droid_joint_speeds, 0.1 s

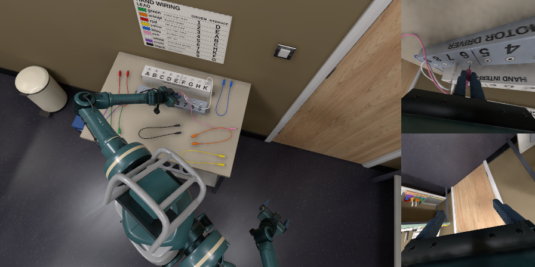R joints 80 89 -109 136 -159 49 -103, 410 -329 99, 71 0 -71, 0 100 0, 110. L joints 38 90 -64 112 44 -28 49, 472 437 82, 71 -3 -71, 4 100 0, 11. Torso joints 390. Base. Camera 63 -134 1344, 26 24 -93, 74 -68 3

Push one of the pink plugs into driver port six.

[0.00, 0.00, 0.00, 0.00, 0.00, 0.00, 0.00, 0.00, -0.02, -0.02, -0.01, -0.02, -0.04, 0.02, 0.03, 1.00, 0.000, 0.000, 0.000, 0.00]
